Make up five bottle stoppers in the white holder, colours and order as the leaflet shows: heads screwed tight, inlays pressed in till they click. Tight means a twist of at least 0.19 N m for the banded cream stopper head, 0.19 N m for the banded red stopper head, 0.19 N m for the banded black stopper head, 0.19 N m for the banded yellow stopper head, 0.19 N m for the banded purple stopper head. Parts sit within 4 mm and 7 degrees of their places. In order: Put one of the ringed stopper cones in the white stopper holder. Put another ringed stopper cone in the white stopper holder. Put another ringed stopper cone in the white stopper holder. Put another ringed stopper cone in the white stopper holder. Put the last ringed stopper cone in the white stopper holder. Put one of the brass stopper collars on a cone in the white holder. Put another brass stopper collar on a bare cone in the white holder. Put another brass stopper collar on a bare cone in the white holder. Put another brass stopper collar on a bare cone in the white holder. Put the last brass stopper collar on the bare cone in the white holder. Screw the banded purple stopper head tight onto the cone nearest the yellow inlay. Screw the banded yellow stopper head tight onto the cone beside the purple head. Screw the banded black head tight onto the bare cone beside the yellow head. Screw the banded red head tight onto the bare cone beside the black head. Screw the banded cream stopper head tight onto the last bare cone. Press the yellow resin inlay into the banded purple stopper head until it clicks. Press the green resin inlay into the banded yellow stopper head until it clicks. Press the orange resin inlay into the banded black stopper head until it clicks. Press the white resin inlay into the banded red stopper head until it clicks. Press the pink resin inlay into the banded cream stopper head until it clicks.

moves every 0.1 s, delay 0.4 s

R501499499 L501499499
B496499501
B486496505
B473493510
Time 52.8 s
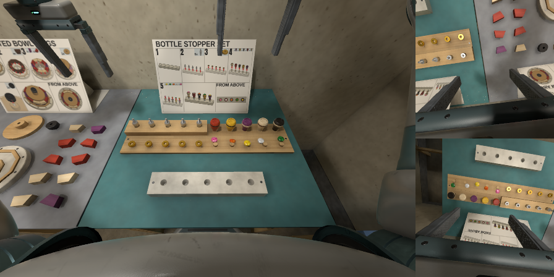C554 R524538346500600500400500500128e598506326 L401561361500600500400500500128e355531299

B460489514
B449486517
B442483520
R502500499 B439483522
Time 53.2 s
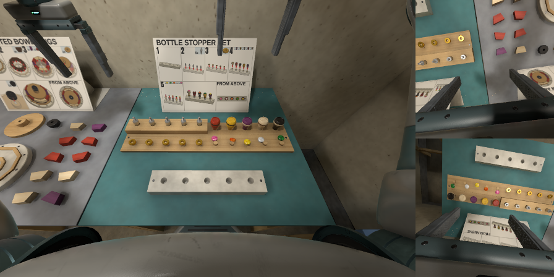C554 R524539345500600499400500500128e598506324 L401562360500600499400500500128e355530297

B439483522
B442484521
B449485519
B459488515
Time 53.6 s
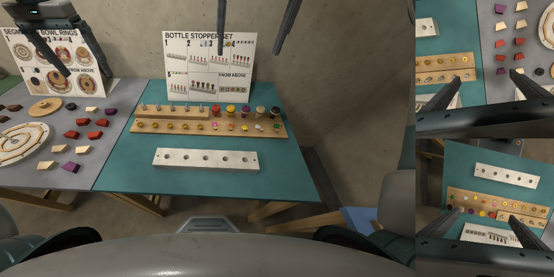C554 R524538346500600500400500500128e598506326 L401561361500600500400500500128e355531300

B471492510
B484496505
hold
hold
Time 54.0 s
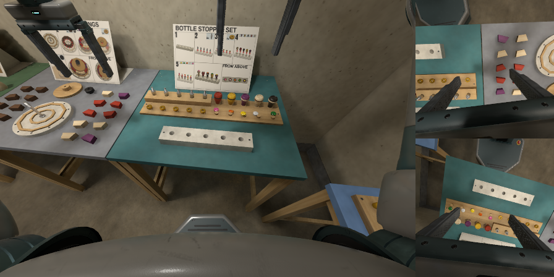C553 R524538347500600500400500500128e598507327 L401561362500600500400500500128e355531301

hold
hold
hold
hold
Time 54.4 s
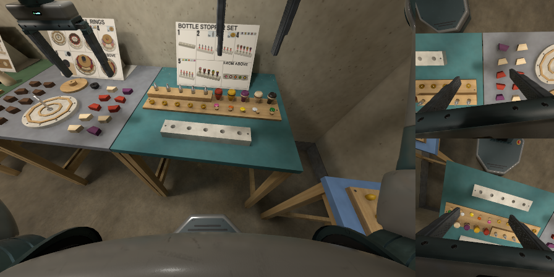C554 R524539347500600500400500500128e598507326 L401562362500600500400500500128e355531300

hold
hold
hold
hold
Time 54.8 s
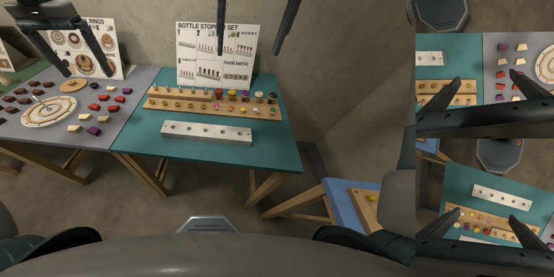C554 R524538346500600500400500500128e598506326 L401561361500600500400500500128e355531300

R502500498 L502499499
R508504500e508499496 L504502504e504497504
R517510503500501500500e518497490 L508507512500501500500e507492506
R532520506500502500500e533494480 L515515523500502500500e513485511
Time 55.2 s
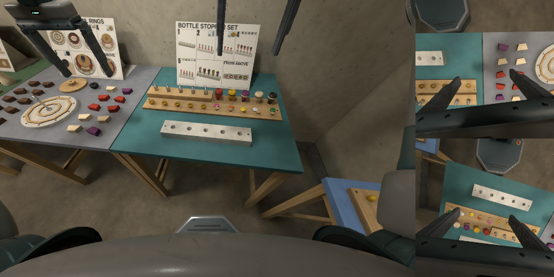C554 R524538346500600500400500500128e598506326 L401561361500600500400500500128e355531299

R545529509500503500500e544492472 L522522534500503500500e519481517
R555537511500503501500e551495467 L526528542501503500500e526487526
R561540512500503501500e552506469 L529531548501503500500e531496533
R563542512500503501500e550519474 L529534551501503500500
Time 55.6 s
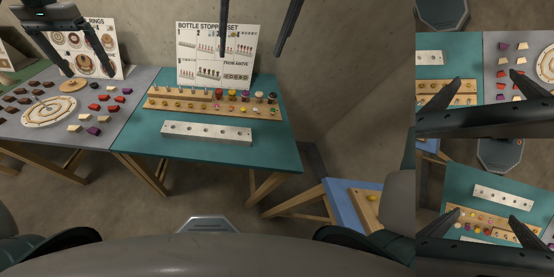C554 R526540347500600500400500500128e600506325 L402563363500600500400500500128e356530300

R563543512500504500500e547529478 L530535553501504500460
R563543512501504500500e544532479 L531536553501504501460
R563544512501504500500 L531535553501504500460
R564543512 L531535552502503500460
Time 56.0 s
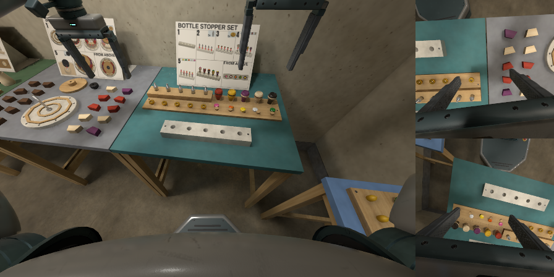C554 R542551350500600500400500503128e614504316 L409571376500600499400500503128e362525306

R563543512500503500500 L531535552502503500460
R562542512500503499500 L530535550502503500484
R558540511500504499500 L528533548501503501500
R549534509e521521482 L523527539501503501500
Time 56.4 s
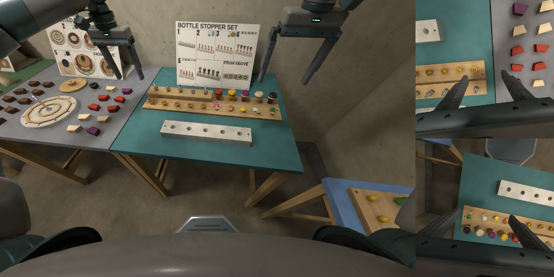C554 R563566355499600500400499508128e632516306 L419583394500600499400500508056e377529321

R537525507e515515486 L517520529
R523514504 L510512517501502500500
R511506501501501500500
hold
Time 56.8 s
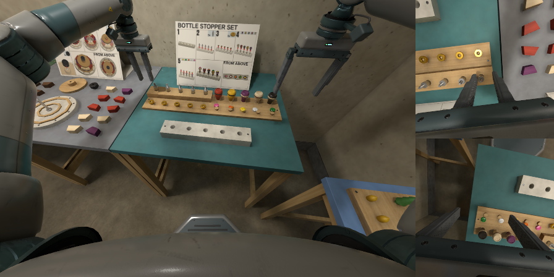C554 R581579359499600500401499511128e641526299 L428594409500600499401500511040e393534331

hold
L500499499501500500500
hold
R499499499
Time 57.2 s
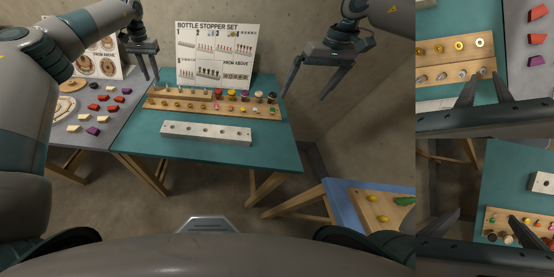C554 R587583360499600500401499512128e643528297 L430597413500600499401500512040e399536334

hold
hold
hold
R499498499 L499499498
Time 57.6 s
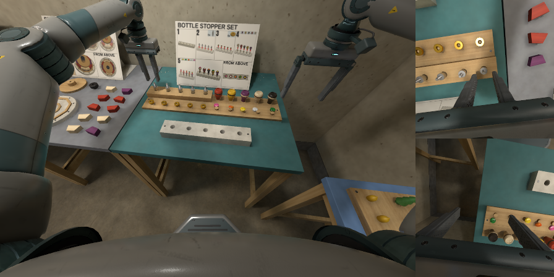C554 R587583360499600500401499513128e643528296 L430597414500600500401500512040e399536334

R498498498
hold
L499498498
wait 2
L500502495
L501506492
L501512492
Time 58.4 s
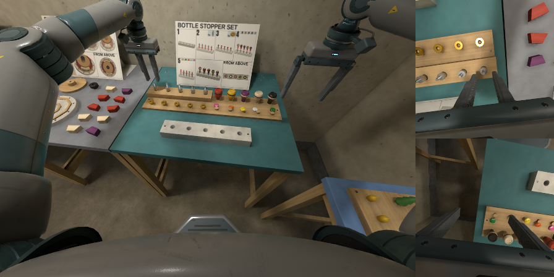C554 R587583360499600500401499512128e643528297 L430596413500600500401500512040e398536334

L501516494
L500521497
L500523498
L499521499
L499516499
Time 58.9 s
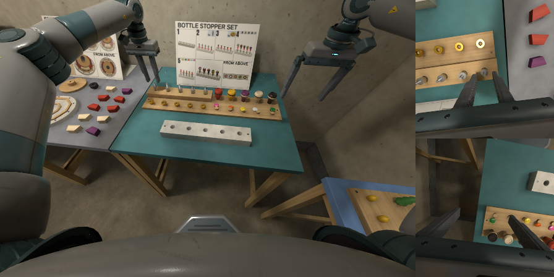C554 R587583360499600500401499512128e643528297 L430598412500600500401500512040e396537333

hold
L500504498
hold
L500500498500500500460
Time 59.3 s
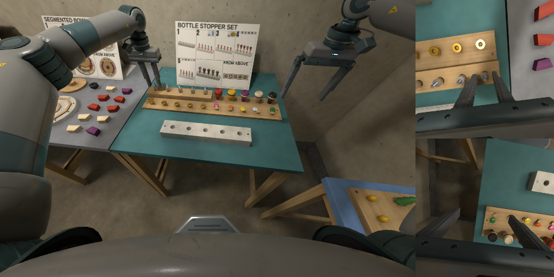C554 R587583360499600500401499512128e643528296 L431605412500600500401500512040e396541333

hold
hold
hold
hold
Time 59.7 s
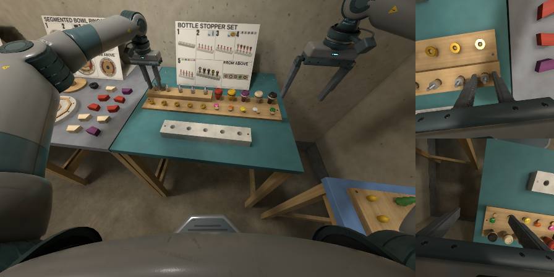C554 R587583360499600500401499512128e643528297 L431607412500600500401500512040e395542333

hold
L499494499
L499489499
L500481499
L501474497
L504469490
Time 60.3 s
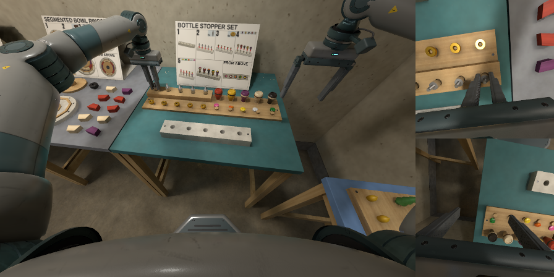C554 R587583360499600500401499513128e643528297 L431607411500600500401500512022e395542333

L508468481
L516475465
L522484451
L527493441e471495484
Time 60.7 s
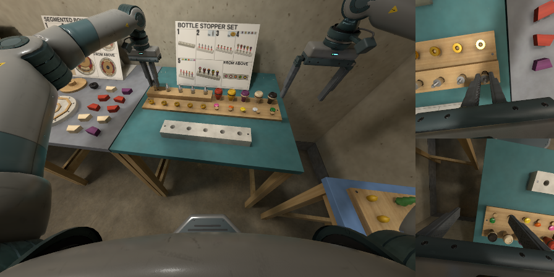C554 R587583360499600500401499512128e643528296 L431601411500600500401500512022e395538333

L529497436499500499500e474494485
L530499434e478496487
L531500434
L531500434
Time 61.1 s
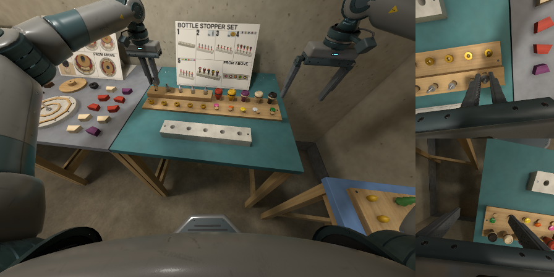C554 R587583360499600500401499512128e643528296 L436595401499600501401499512022e390535330

L531499434
L531499433
L531499434
L530500436e500495499
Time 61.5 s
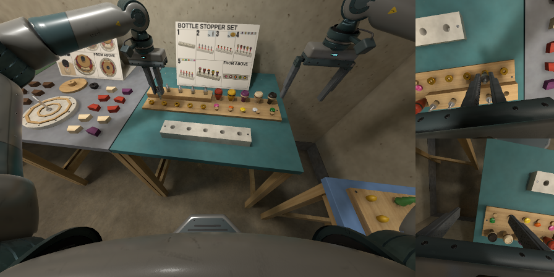C554 R587583360499600500401499513128e643528297 L446595380500600501401499512022e381534325

L528501440e504493501
L521505453e504497502
L515508467
L508508481
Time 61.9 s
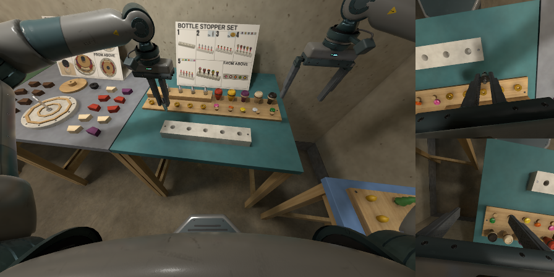C554 R587583360499600500401499512128e643528297 L456595360500600501401500512022e379533323

hold
hold
hold
hold
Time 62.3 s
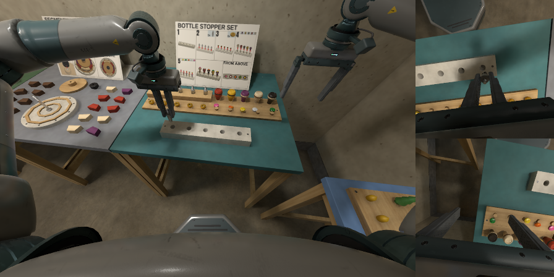C554 R587583360499600500401499512128e643528297 L461597348500600500401500512022e380532324

L499506496
L499513494
L498520494
L499522496
L499520498
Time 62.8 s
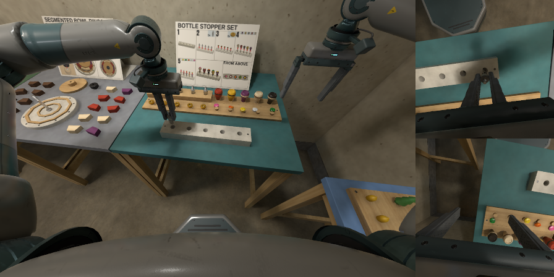C554 R587583360499600500401499512128e643528297 L462598348500600500401500512022e380533324

L499516499
L499510499
L500505499501500500519
hold
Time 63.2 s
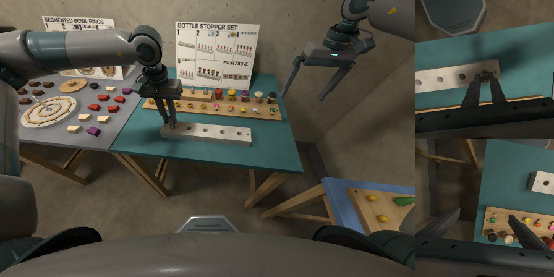C554 R587583360499600500401499512128e643528297 L461604346500600500401500512022e379537324

L500501499500500500500
hold
L499500499
hold
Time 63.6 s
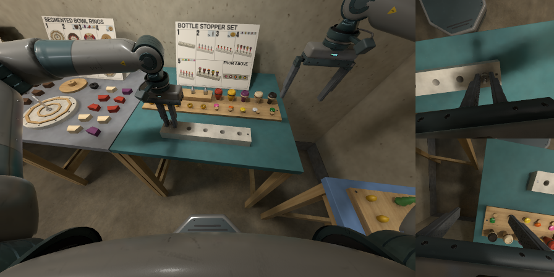C554 R587583360499600500401499512128e643528297 L461607346500600500401500512038e379538324

hold
L499491499
L500483499
L499472500
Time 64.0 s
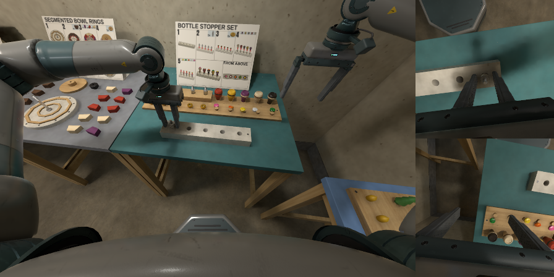C554 R587583360499600500401499513128e643528297 L461607346500600500401500512041e379538324

L499465504
L495460518e503478498
L492460534
L487470550
L485482561
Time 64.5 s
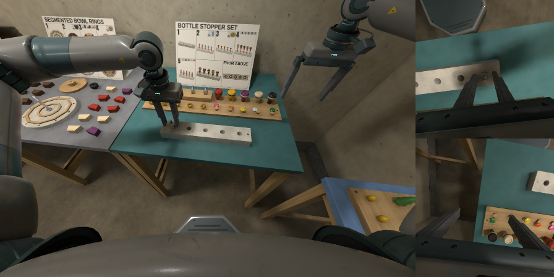C554 R587583360499600500401499513128e643528297 L461604346500600500401500512041e379536324

L483492568
L482497571
L482499572e523504514
L481500572e528502516
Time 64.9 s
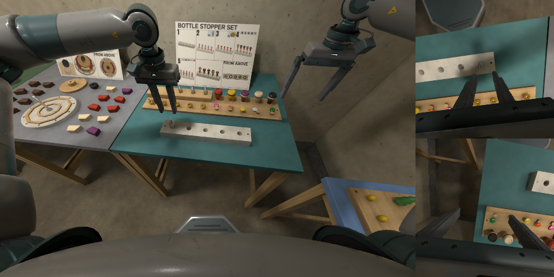C554 R587583360499600501401499512128e643528297 L459591357500600500401500512041e381530324

L481500573
L482500573502501501500
L482502570
L484506564
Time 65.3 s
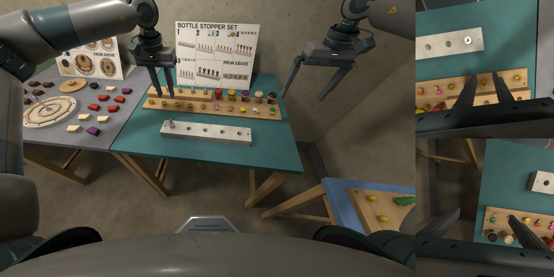C554 R587583360499600500401499512128e643528297 L455590376501600499401501512041e385531327

L488513546
L492518527
L496516511
hold
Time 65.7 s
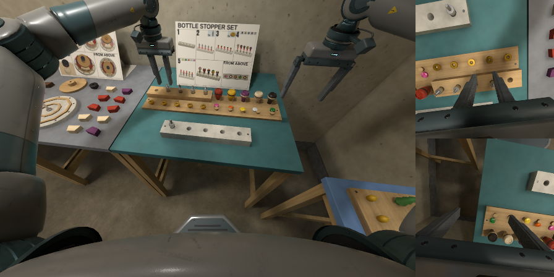C554 R587583360499600501401499512128e643528297 L450590398501600499401501513041e396532332

L498504500501500500500
hold
hold
hold
